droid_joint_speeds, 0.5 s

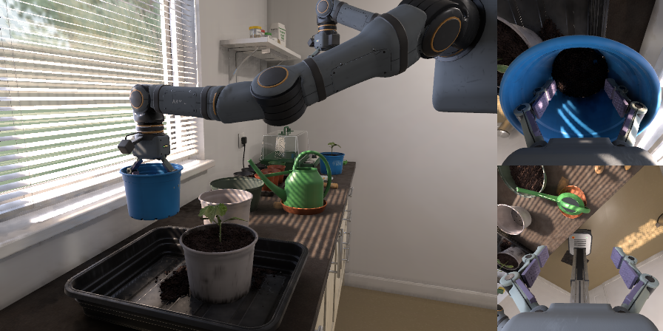R joints 97 -22 19 3 -115 23, 626 15 498, 0 0 -100, 0 -100 0, 106. L joints 29 58 49 48 -93 -79, 432 671 199, 0 1 -100, 71 70 0, 91. Torso joints 944. Camera -396 807 425, 89 -42 -19, -43 -90 -1

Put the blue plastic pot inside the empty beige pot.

[0.00, 0.00, 0.00, 0.00, 0.00, 0.00, 0.00, 0.15, -0.29, 0.17, -0.28, -0.14, 0.24, 0.08, 0.000]
